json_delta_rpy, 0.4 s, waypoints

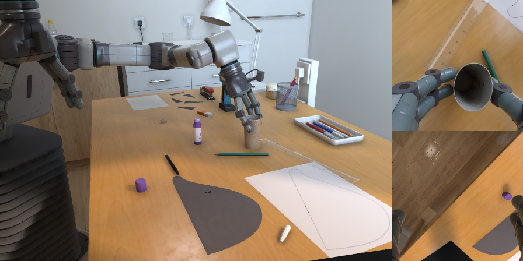R 598 -186 232, 0 0 -100, 0 100 0, 126, tips 0 -75 146, 12 74 147, -12 74 147. L 805 324 73, 42 0 -91, 0 -100 0, 35, tips 0 40 146, 12 -10 147, -12 -12 147. Camera 1086 -519 390, -46 81 -36, 88 48 -3

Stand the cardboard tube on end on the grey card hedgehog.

{"right": {"position": {"x": 0.2, "y": 0.1, "z": 0.0}}, "left": {"position": {"x": -0.5, "y": -0.2, "z": 7.1}, "rotation": {"roll": 0.1, "pitch": 0.1, "yaw": 0.0}, "grip": 0.16, "thumb": {"thumb_x": 0.0, "thumb_y": -6.4, "thumb_z": -0.4}, "index": {"index_x": 0.0, "index_y": 4.7, "index_z": -1.8}, "middle": {"middle_x": 0.0, "middle_y": 4.7, "middle_z": -1.8}}}
